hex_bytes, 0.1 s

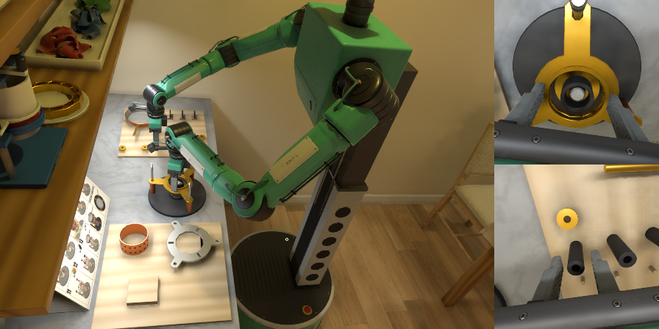R -247 951 1208, 0 100 0, -15 0 99, 36. L -121 929 955, 0 100 -1, 12 1 99, 79. Base. Camera 1015, 9 65 76, 99 -14 0

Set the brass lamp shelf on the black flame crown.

800800800800800800ABE7FF8068138008008005F3800800800
